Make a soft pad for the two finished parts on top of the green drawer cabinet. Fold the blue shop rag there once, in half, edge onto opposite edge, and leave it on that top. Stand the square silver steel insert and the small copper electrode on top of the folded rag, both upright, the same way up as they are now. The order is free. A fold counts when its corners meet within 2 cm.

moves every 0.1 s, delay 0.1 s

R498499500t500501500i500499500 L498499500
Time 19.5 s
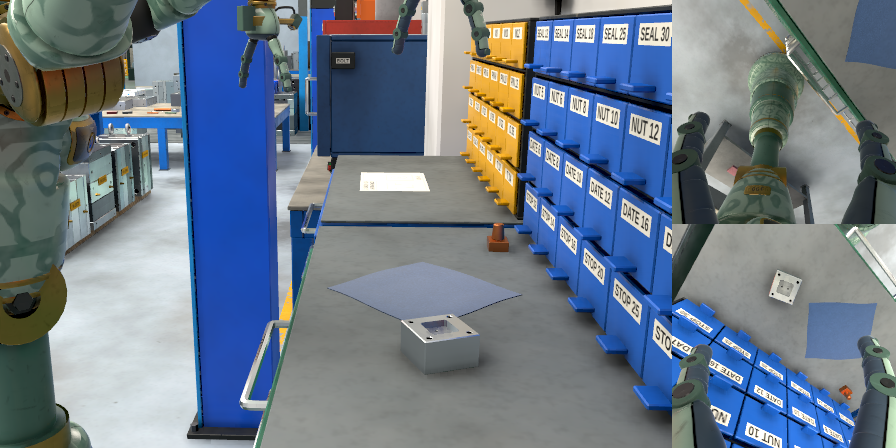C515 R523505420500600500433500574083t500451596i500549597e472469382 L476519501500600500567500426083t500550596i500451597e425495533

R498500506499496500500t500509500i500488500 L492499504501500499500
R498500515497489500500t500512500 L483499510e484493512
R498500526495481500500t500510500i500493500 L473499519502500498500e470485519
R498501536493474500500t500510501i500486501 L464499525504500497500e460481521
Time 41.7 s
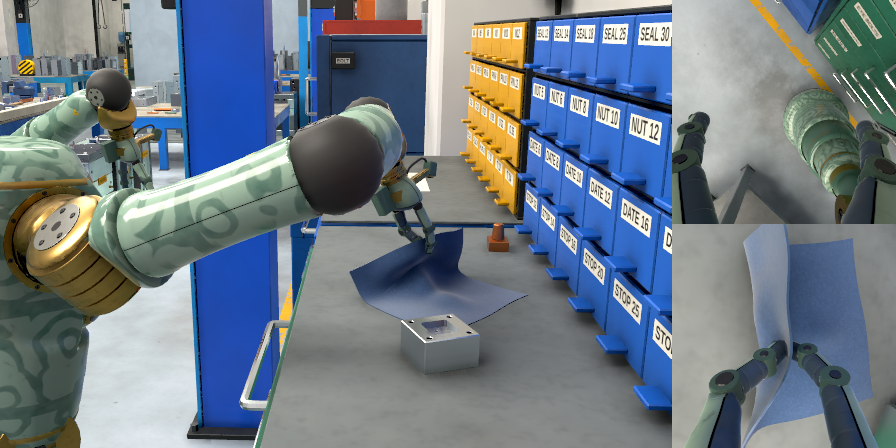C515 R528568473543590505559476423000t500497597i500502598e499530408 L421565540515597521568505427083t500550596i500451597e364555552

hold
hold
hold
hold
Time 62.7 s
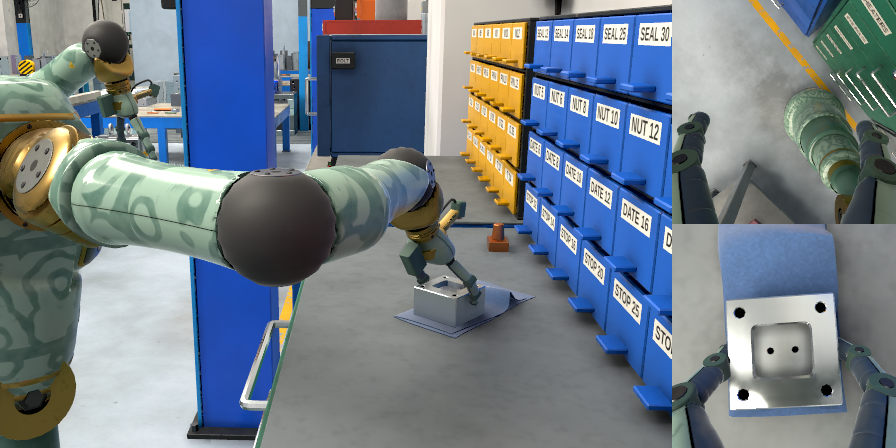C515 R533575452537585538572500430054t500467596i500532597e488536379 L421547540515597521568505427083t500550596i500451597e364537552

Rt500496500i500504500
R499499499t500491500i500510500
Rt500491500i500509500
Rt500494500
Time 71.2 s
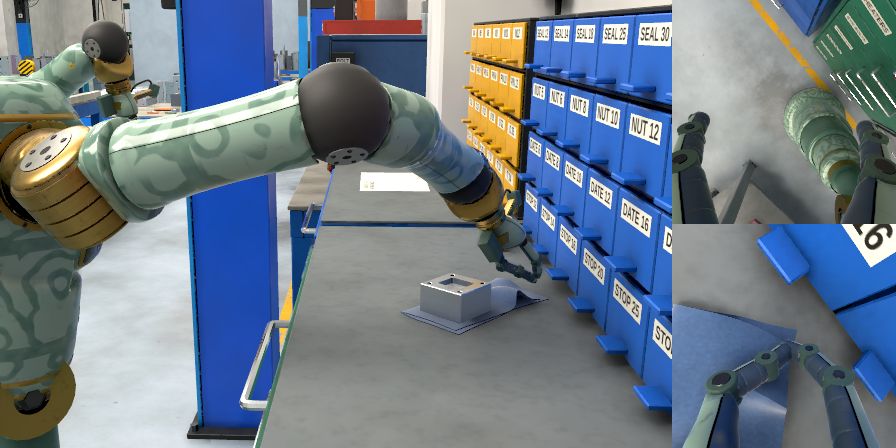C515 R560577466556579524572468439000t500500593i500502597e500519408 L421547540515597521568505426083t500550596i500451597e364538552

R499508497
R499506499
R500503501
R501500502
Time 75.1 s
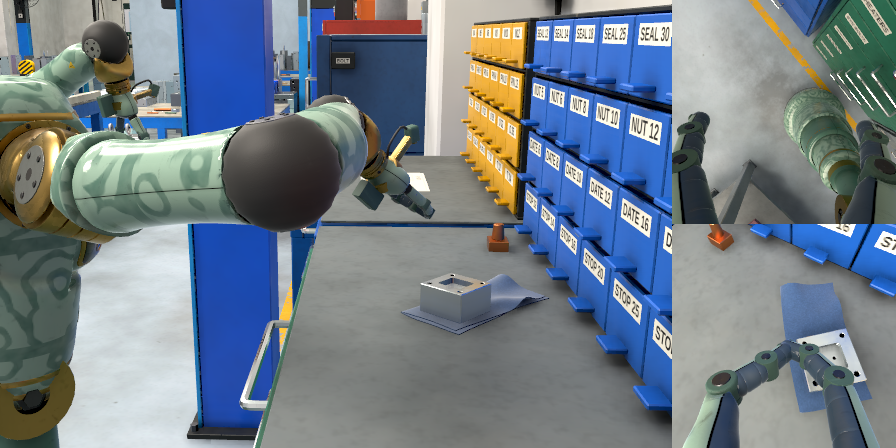C515 R526554463563565543557500418000t500500593i500502597e489527382 L421547540515597521568505426083t500550596i500451597e364538552

R505500491501504500500
R506500489501504500500e497503496
R507501488502505501500e496504494
R508502487503506501500e496508494
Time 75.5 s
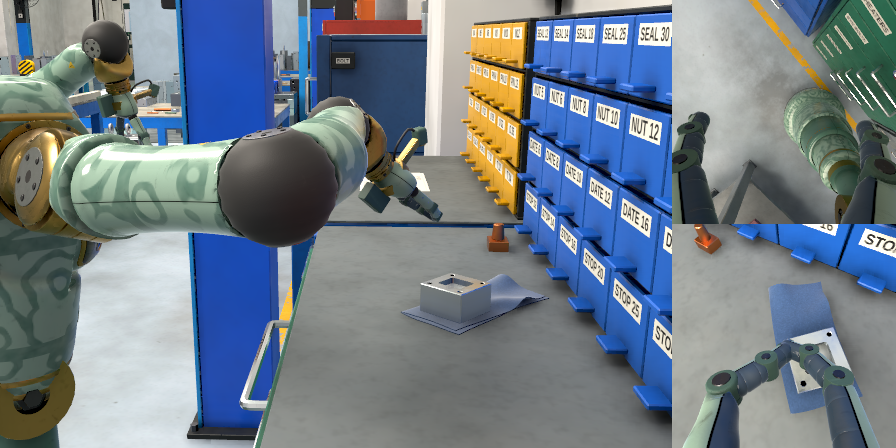C515 R529554459565564540552501414000t500500593i500502597e488530380 L421547540515597521568505427083t500550596i500451597e364538552

R508503487503506502500e497510496
R507504489503506503500e498512496
R506506492503505503500e501515499
R505507495503504503500
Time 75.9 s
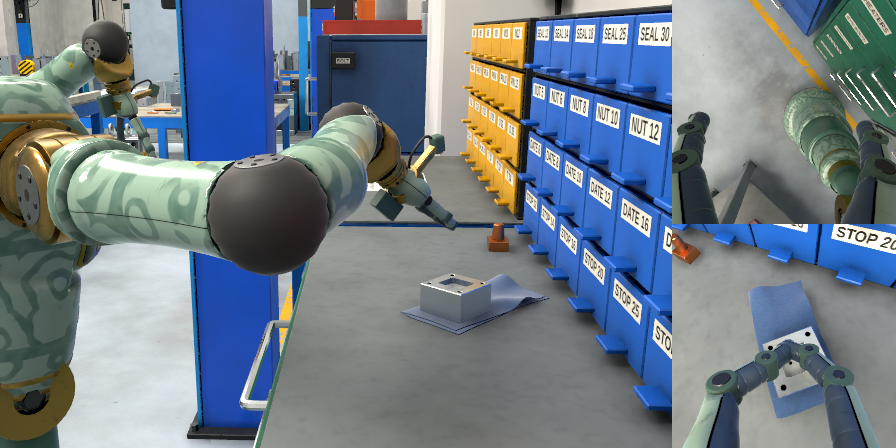C515 R533556455566565537543507410000t500500593i500502597e487537378 L421547540515597521568505427083t500550596i500451597e364538552

R504507499503503503500
R502507504503501503500
R500506510502500503500
R499505515502498502500
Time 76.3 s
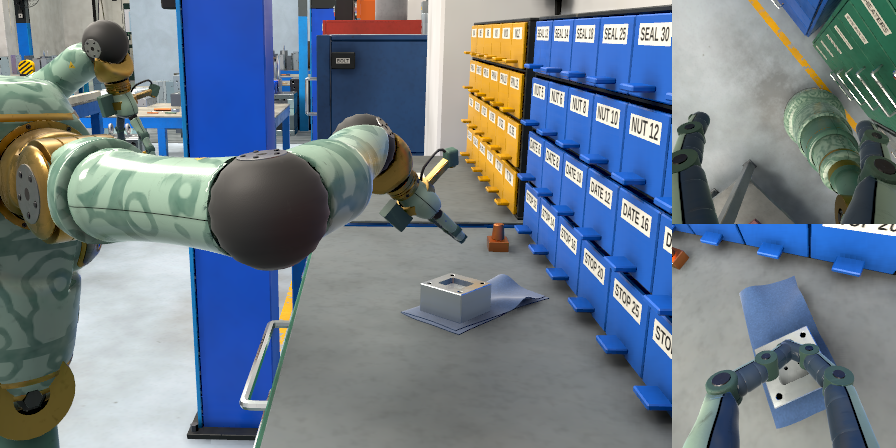C515 R535560456564566538540513409000t500500593i500502597e488527380 L421547540515597521568505426083t500550596i500451597e364538552

R498503519501497501500
R497500521500496501500
R495498523499495500500
R495496524499495498500
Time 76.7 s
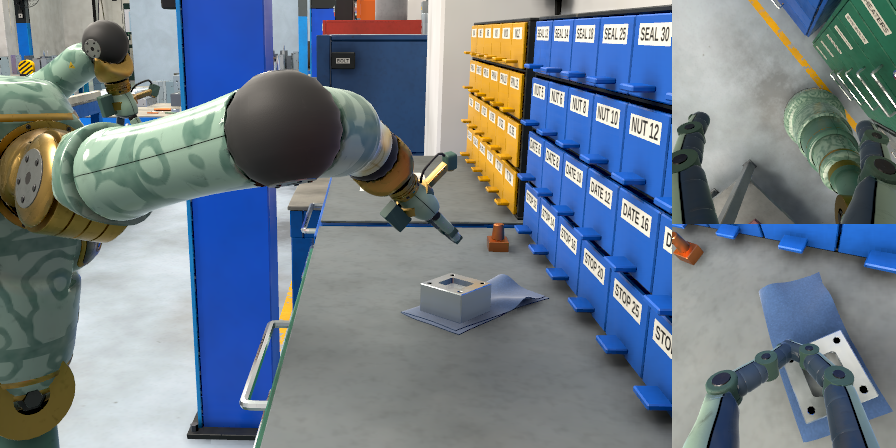C515 R534561465561567542544515411000t500500593i500502597e491516389 L421547540515597521568505426083t500550596i500451597e364538552

R495494523498495497500
R495492521497495497500
R495491518497495497500
R495490516497496496500
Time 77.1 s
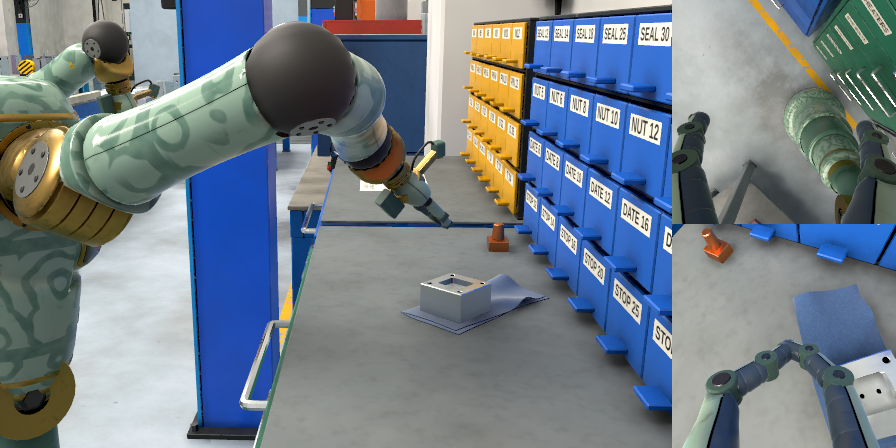C515 R532559475560567544551509415000t500500593i500502597e492508399 L421547540515597521568505426083t500550596i500451597e364538552

R496491513497497496500
R497492510497497496500
R498493508497498496500
R498495505498499497500
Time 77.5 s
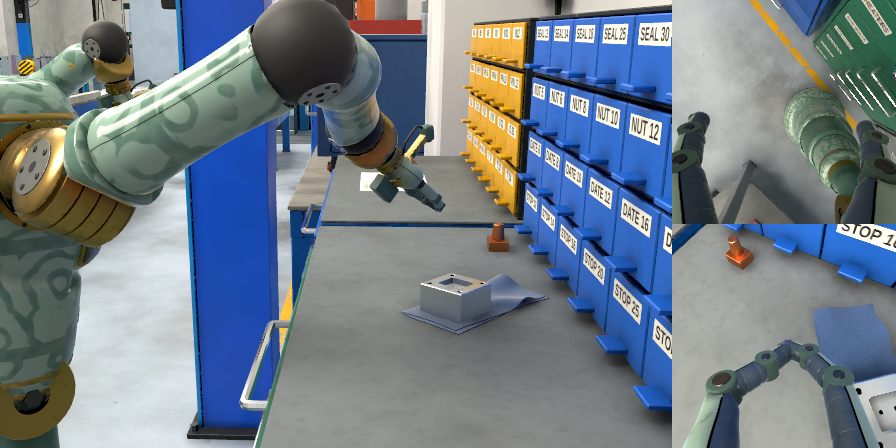C515 R531555481562565544556502417000t500500593i500502597e492504404 L421547540515597521568505427083t500550596i500451597e364538552

R499496502
R499498500
hold
hold
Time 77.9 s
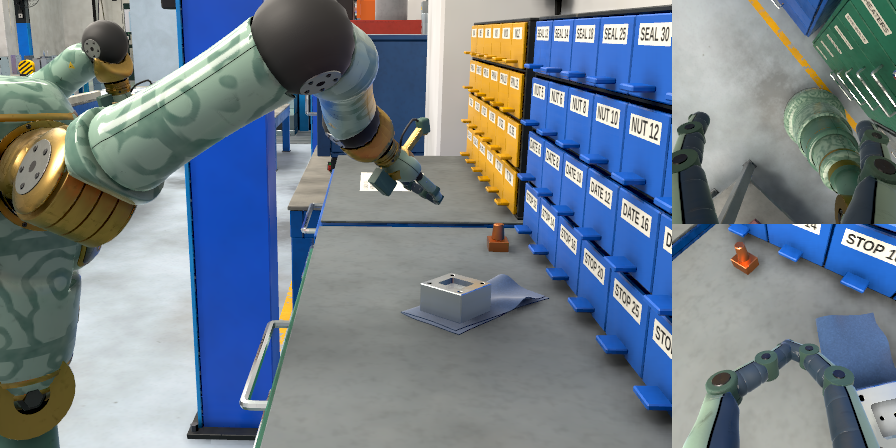C515 R531554482563564543556500417000t500500593i500502597e492504405 L421547540515597521568505427083t500550596i500451597e364538552

hold
hold
hold
R500498498
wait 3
R498500490t500520483i500465460
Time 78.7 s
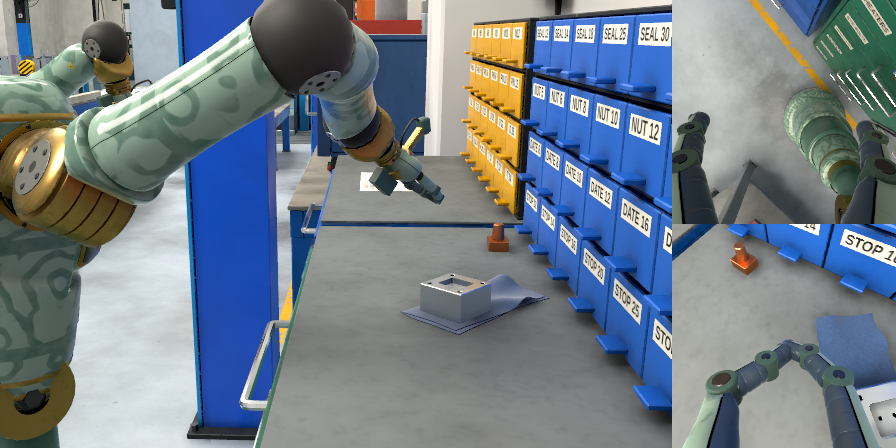C515 R531554482563564543556500417000t500500593i500502597e492504405 L421547540515597521568505426083t500550596i500451597e364538552

R497501479t500507494i500477480
R496501468500501500500t500485503i500501496
R495501461t500474504i500523500
R495502464500501500500i500524500
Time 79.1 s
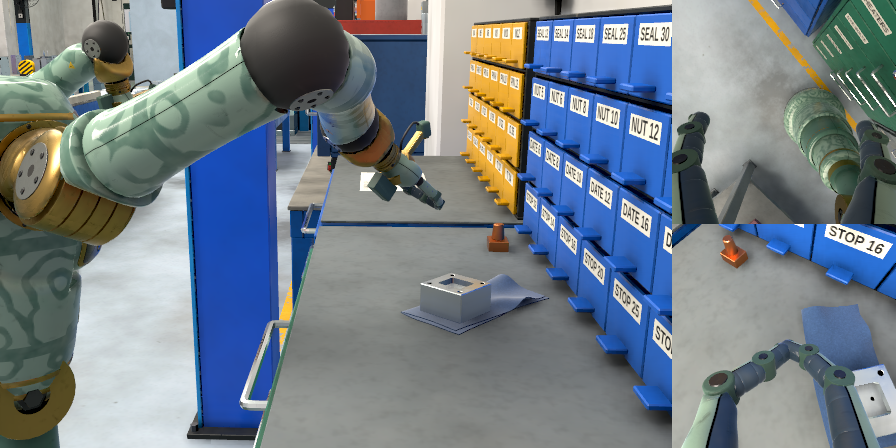C515 R530554471564564542555500417000t500493594i500502595e489510391 L421547540515597521568505426083t500550596i500451597e364538552

R495502470t500485501i500522502
R496501472499501500500e493542470
R496501476e493540476
R496501480t500499500e488511483
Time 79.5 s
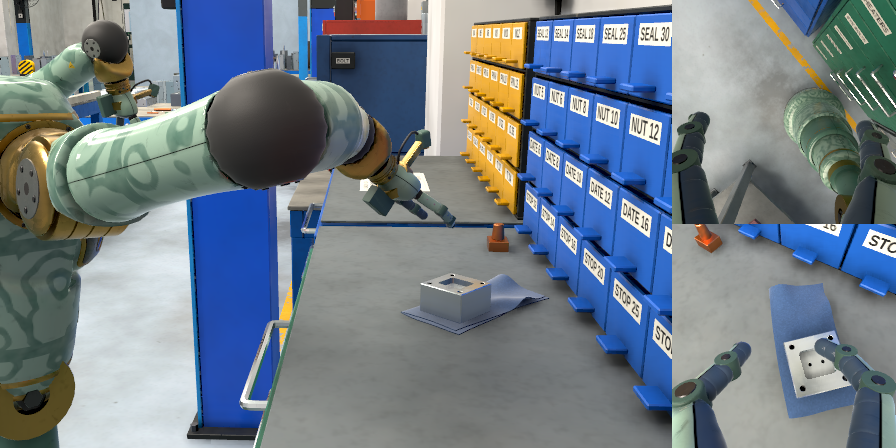C515 R529556458564565542555500416040t500474597i500525597e486526378 L421547540515597521568505427083t500550596i500451597e364538552

R496500480e481481486
R496500478500501499500
R496501478
R497501479500501500500
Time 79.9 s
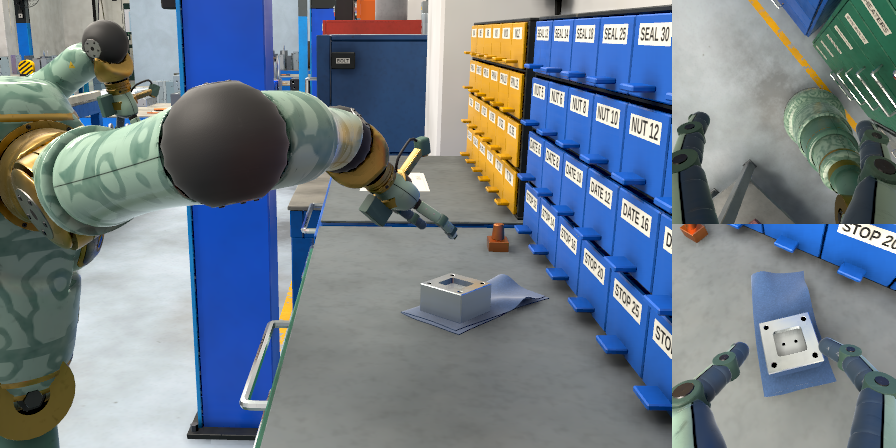C515 R527556450565564541554499416042t500473597i500526597e476516373 L421547540515597521568505427083t500550596i500451597e364538552

R498500482
R498499490
hold
hold
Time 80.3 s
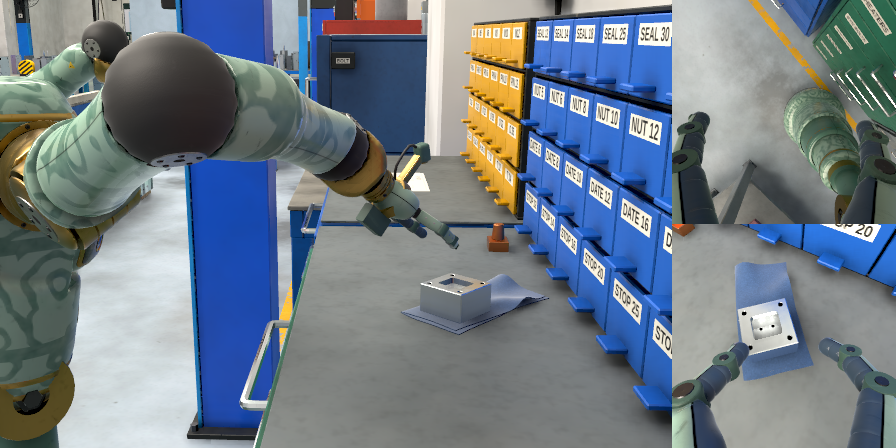C515 R527556444565564541554499416042t500473597i500526597e472513371 L421547540515597521568505427083t500550596i500451597e364538552

hold
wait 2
R498500501
hold
hold
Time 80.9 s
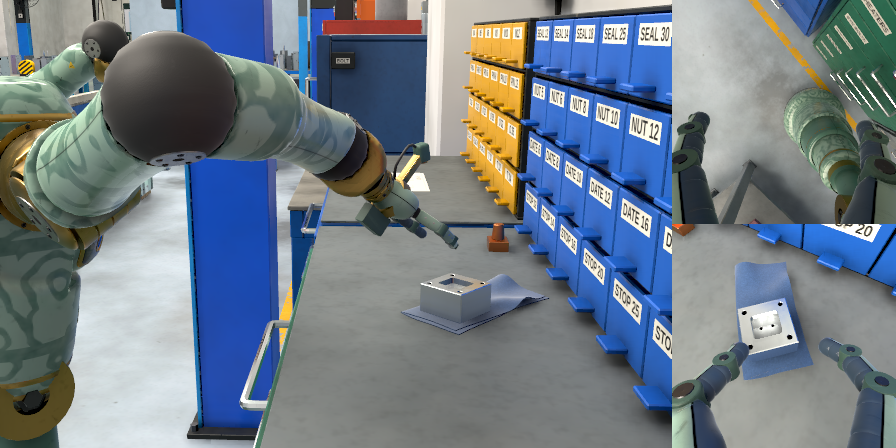C515 R527557444565564541554499416042t500473597i500526597e472513371 L421547540515597521568505426083t500550596i500451597e364538552

hold
R502499509
R506499518
R508500522
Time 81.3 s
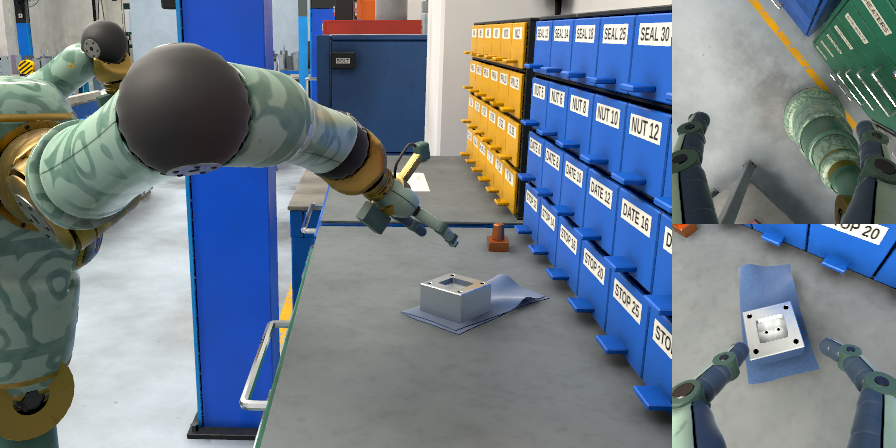C515 R528556448565564541554499416042t500473597i500526597e477517373 L421547540515597521568505427083t500550596i500451597e364538552

R507500523
R508500520501501500500e529571515
R510500524e530585532
R512498535e530571551
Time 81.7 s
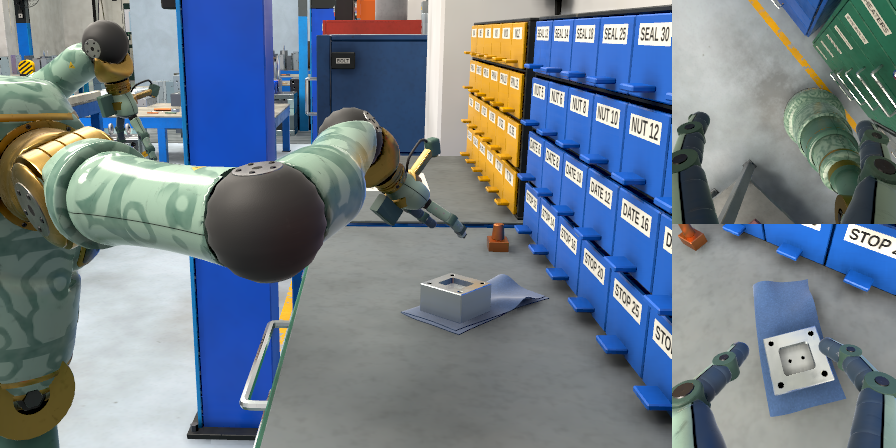C515 R533557458565564540552501415042t500473597i500526597e490545381 L421547540515597521568505426083t500550596i500451597e364538552

R512495545
R513495544
R513494542
R513494541
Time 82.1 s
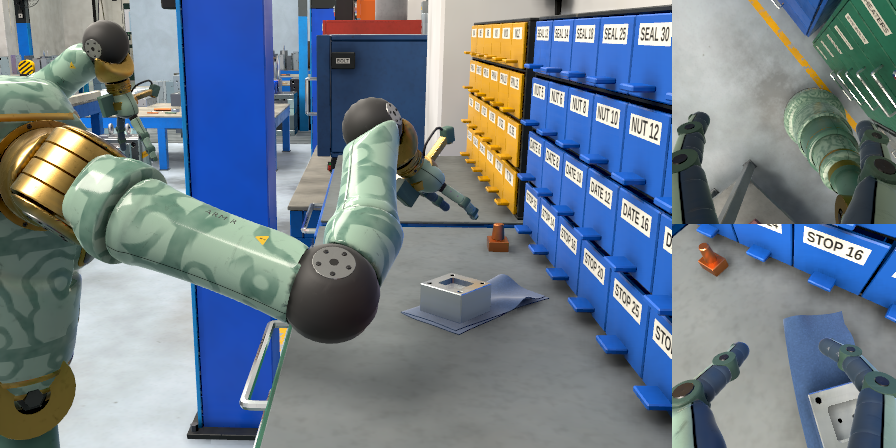C515 R539555478565564541553500415042t500473597i500526597e499558406 L421547540515597521568505427083t500550596i500451597e364538552

R514496540
R515498540
R516502540
R515505540
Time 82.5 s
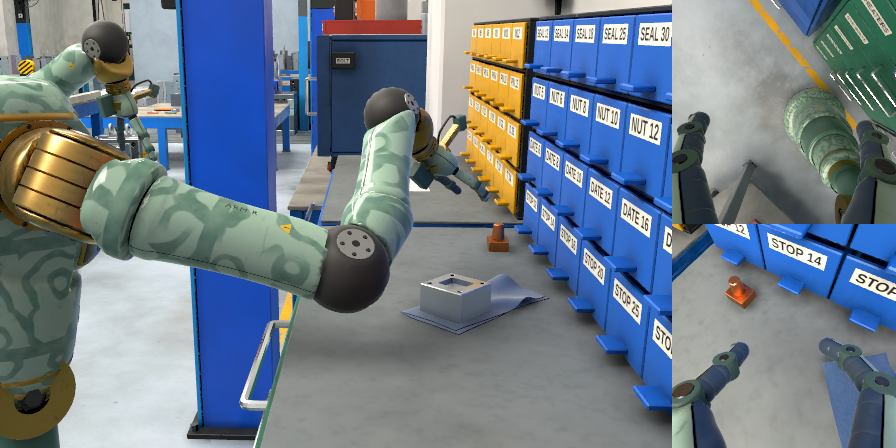C515 R547555496565564540553500415042t500473597i500526597e502558426 L421547540515597521568505427083t500550596i500451597e364538552

R514507539
R514508537
R512508531
R508506523e496489524
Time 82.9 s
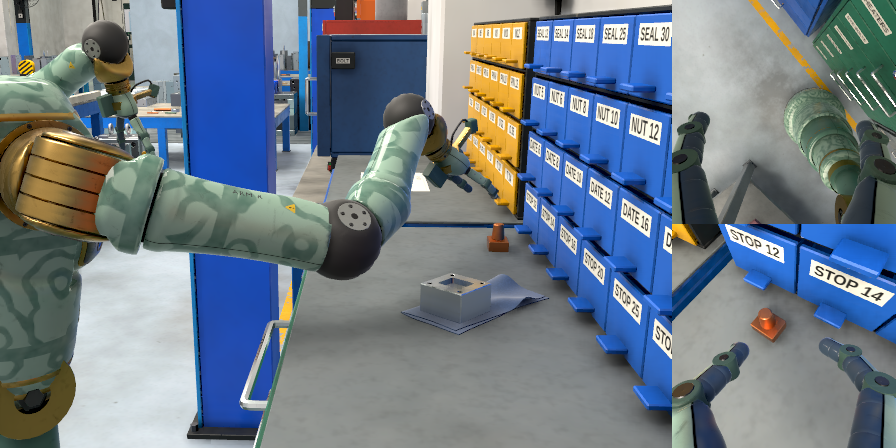C515 R553558512565564540553500415042t500473597i500526597e500555442 L421547540515597521568505426083t500550596i500451597e364538552

R505503513e498490514
hold
hold
hold
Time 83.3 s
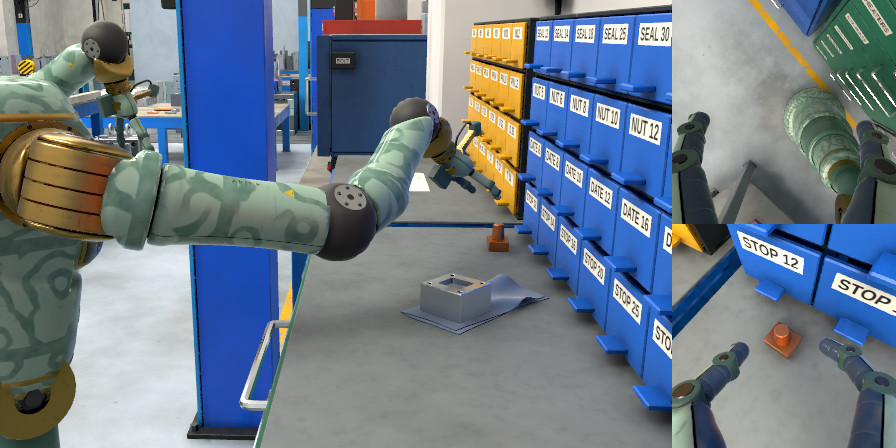C515 R554559516565564541553500415042t500473597i500526597e500552445 L420547540515597521568505427083t500550596i500451597e364538552

hold
hold
R500499498
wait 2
R500500498
R503506501500499500500
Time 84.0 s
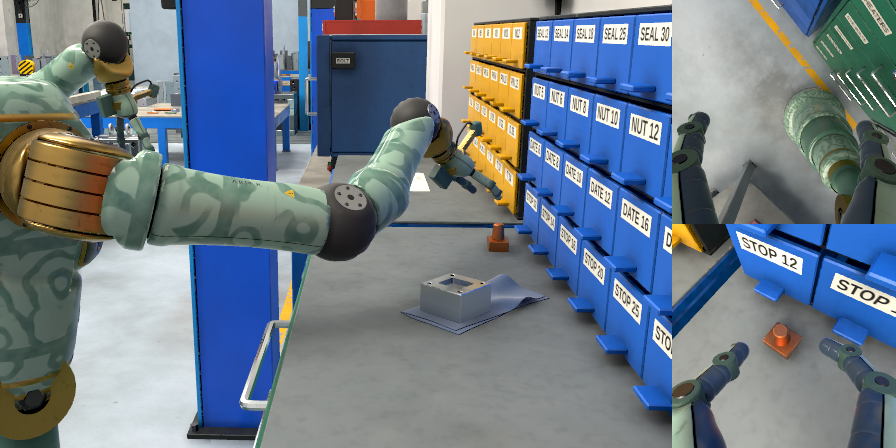C515 R555559516565564541553500415042t500473597i500526597e500552445 L420547540515597521568505426083t500550596i500451597e364538552

R506513504
R508519507
R510521507
R509520506e496496512
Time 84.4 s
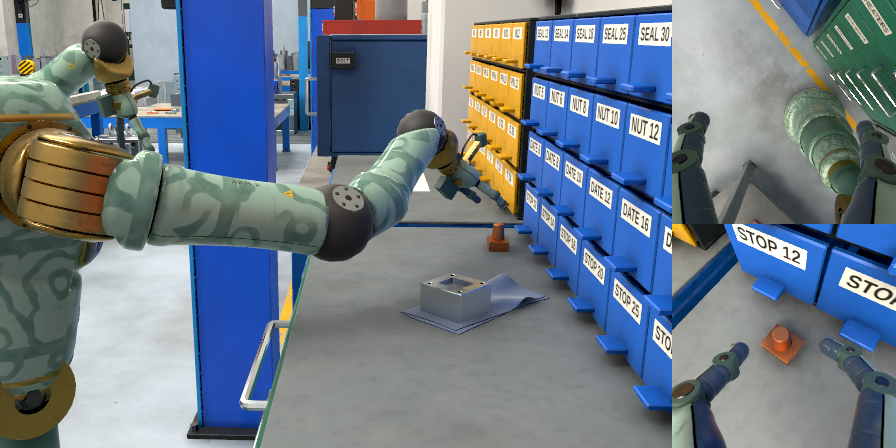C515 R558566519565564541554500416042t500473597i500526597e498553449 L421547540515597521568505426083t500550596i500451597e364538552

R507519504
R505517502
R504514501
R502507500
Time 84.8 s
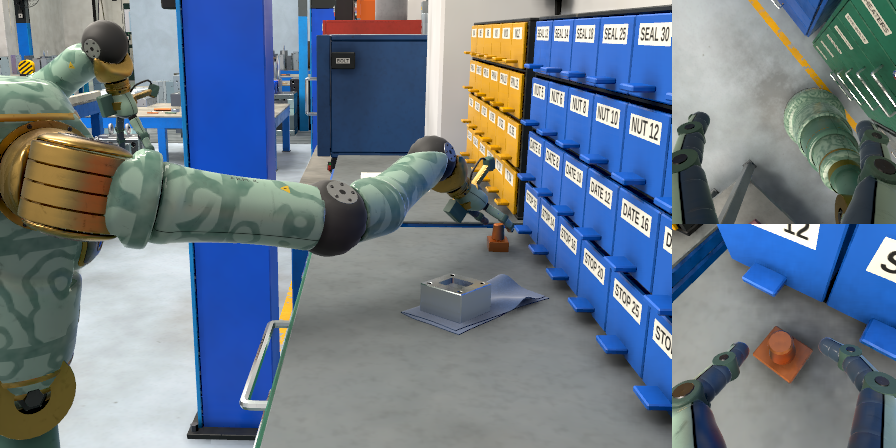C515 R562574521565564541554500416042t500473597i500526597e496553452 L420547540515597521568505426083t500550596i500451597e364538552

hold
R499499498
hold
Rt500505500i500495500
hold
Rt500505500i500495500
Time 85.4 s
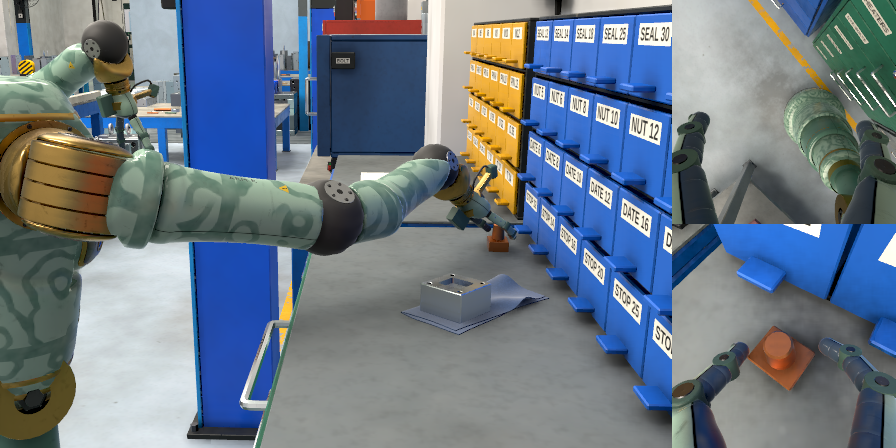C515 R562576521565564541554500416038t500475597i500524597e496553453 L420547540515597521568505427083t500550596i500451597e364538552

Rt500505500i500495500
Rt500505500i500495500
Rt500506500i500495500
Rt500506500i500495500
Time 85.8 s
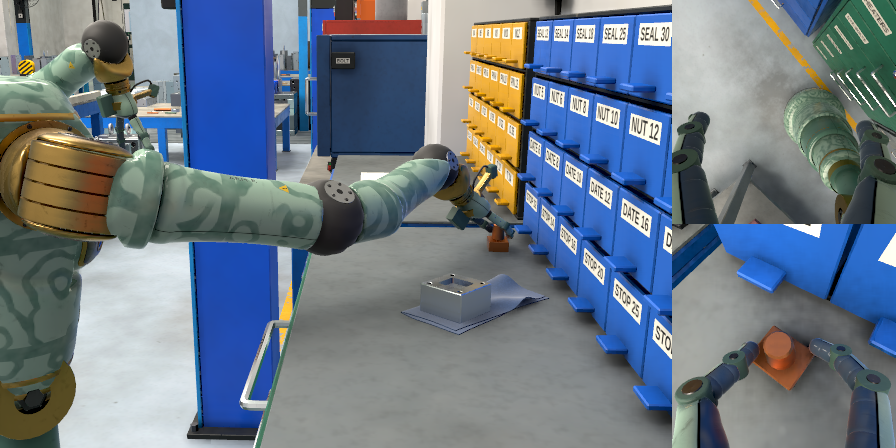C515 R562576521565564541554500416026t500482597i500519597e496553453 L420547540515597521568505427083t500550596i500451597e364538552

Rt500506500i500495500
Rt500502500i500495500
Rt500500499i500495500
Ri500495500
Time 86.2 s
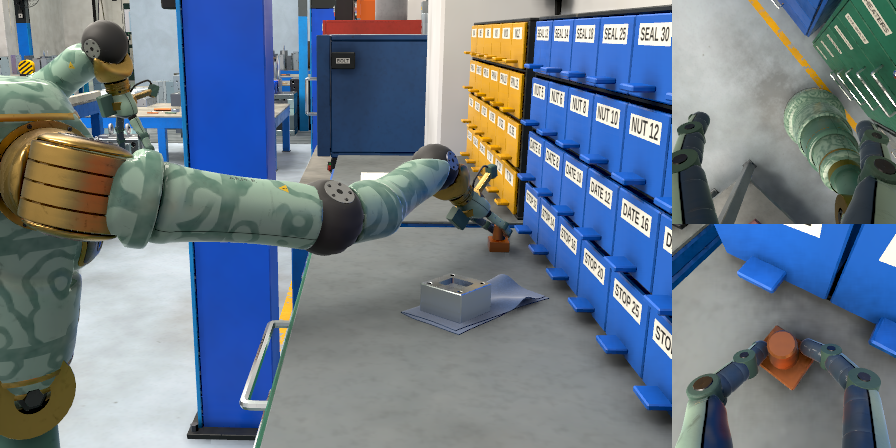C515 R562576521565564541554500416016t500486597i500513597e496553453 L420547540515597521568505426083t500550596i500451597e364538552

Ri500495500
Rt500506499i500492497
Rt500516494i500480489
Rt500523488i500471478
Rt500523486i500469476
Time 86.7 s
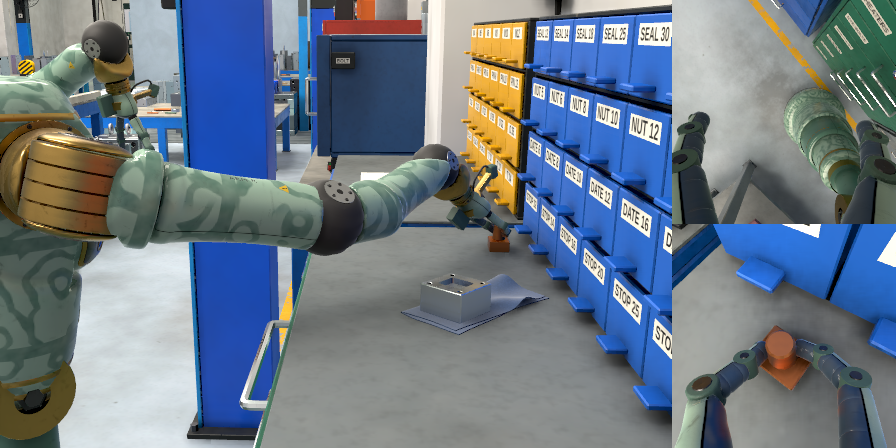C515 R562576521565564541554500416011t500488596i500510596e496553453 L420547540515597521568505426083t500550596i500451597e364538552

R498498498t500523486
R498492497
R498485495
R497478490500501500500
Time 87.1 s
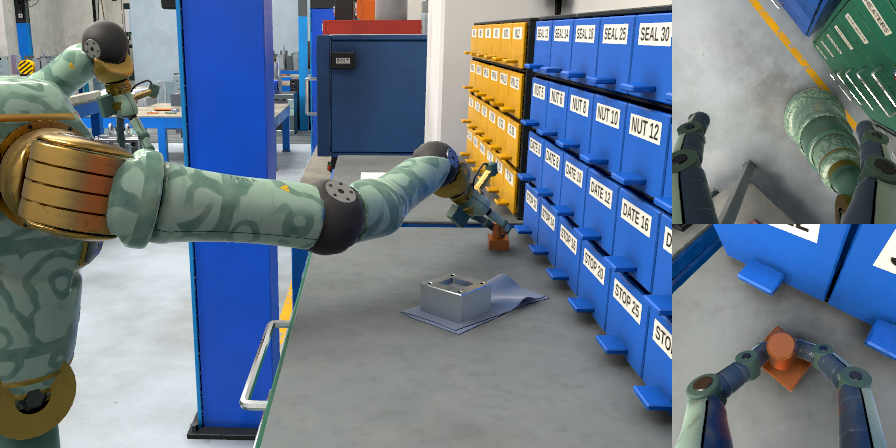C515 R562573521565564541554500416011t500488595i500510596e497552452 L421547540515597521568505426083t500550596i500451597e364538552

R496475483500503500500
R494483470500506500500
R491492458500509500500
R490497453500511500500
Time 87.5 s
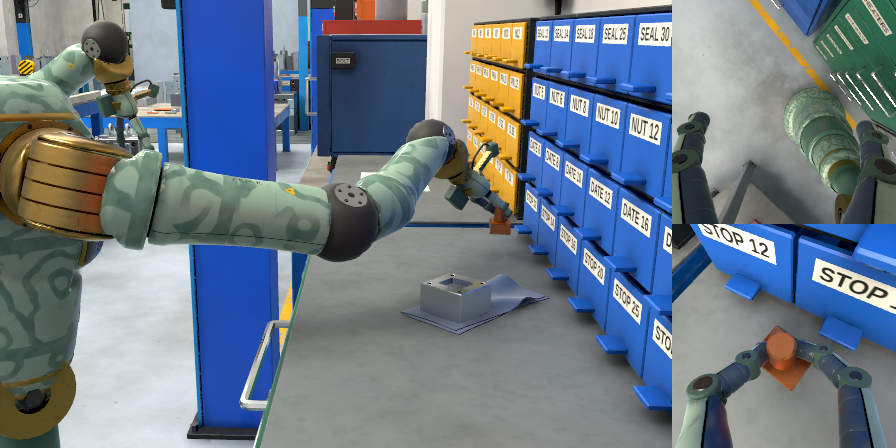C515 R560566509568564535546500411011t500488595i500510596e501553439 L420547540515597521568505426083t500550596i500451597e363538552

R490498452500512500500
R490498452500512500500
R491498453500512500500
R491499453500512500500
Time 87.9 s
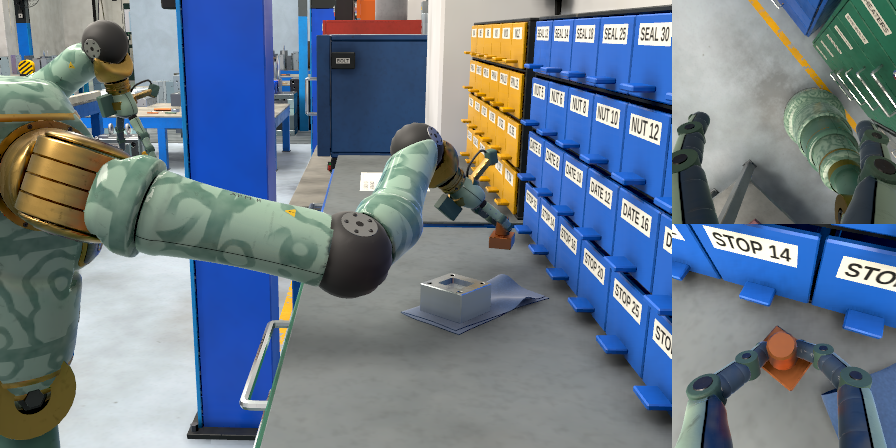C515 R556566488573564522529500404011t500488595i500510596e502556421 L421547540515597521568505427083t500550596i500451597e364538552

R491499454500511500500e496503468
R492500459500510500500
R493503467500508500500
R495508478500505500500
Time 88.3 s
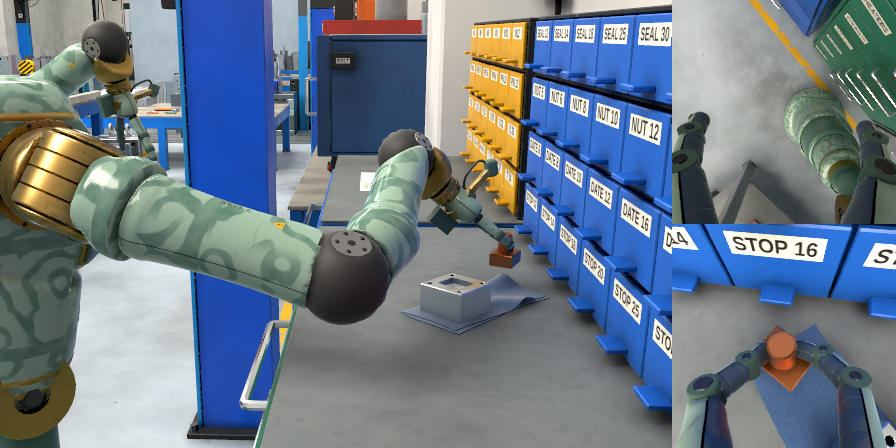C515 R553566470576564511514500401011t500488595i500510596e500556407 L421547540515597521568505427083t500550596i500451597e364538552

R496511488
R498507494
hold
hold
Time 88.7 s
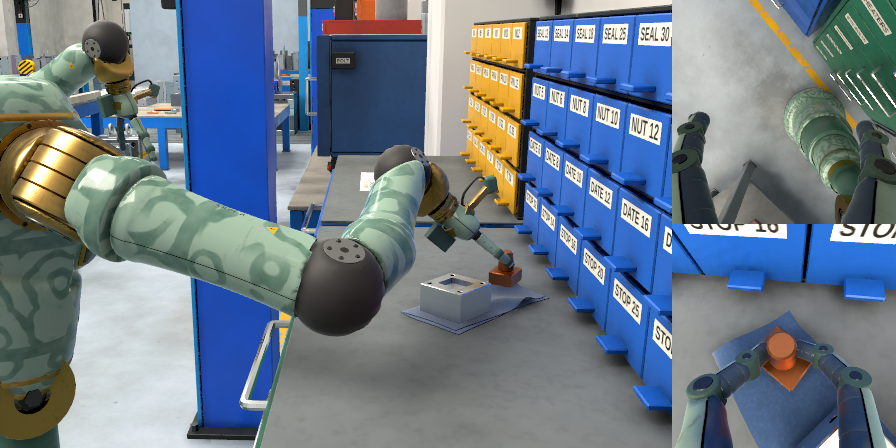C515 R552570466576564510513500401011t500488595i500510596e499557404 L421547540515597521568505427083t500550596i500451597e364538552

R498499500
R498500500
R498502500
R498505501
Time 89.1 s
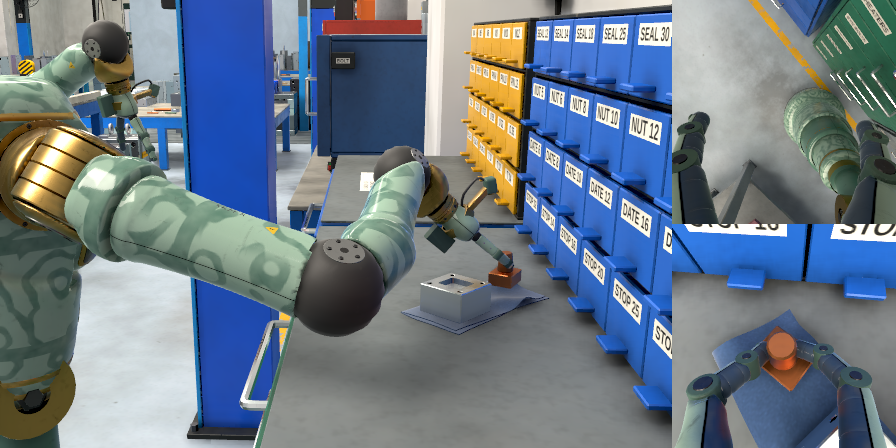C515 R552571467576564510513500401011t500488595i500510596e499557404 L421547540515597521568505426083t500550596i500451597e364538552

R498507501
R498507501
R498506501
R498505501
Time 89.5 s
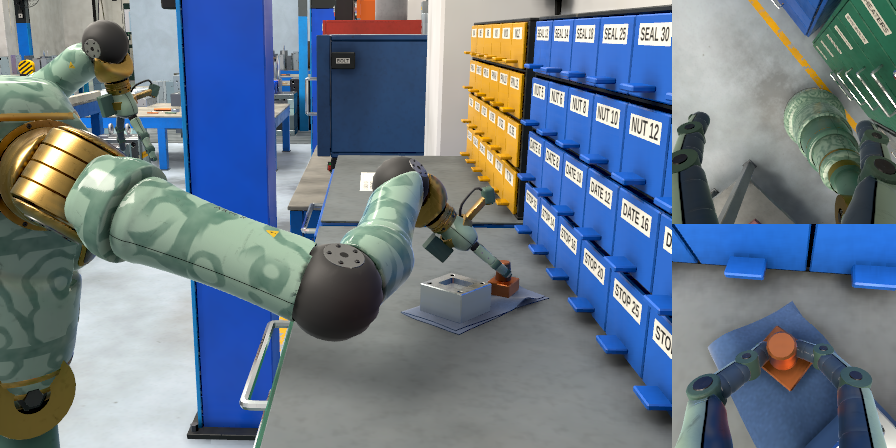C515 R551574467576564510513500401011t500488595i500510596e499558404 L421547540515597521568505427083t500550596i500451597e364538552

R498503500i500470478
hold
hold
hold
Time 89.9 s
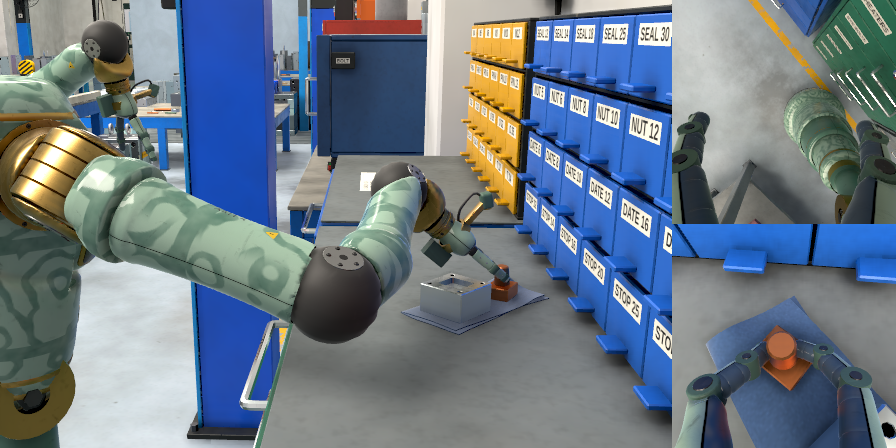C515 R551575468576564510513500401011t500488595i500510596e498559404 L421547540515597521568505427083t500550596i500451597e364538552

R499500499t500513495i500482492
Rt500501500i500499500
Rt500498500i500502500
Rt500496500i500504500
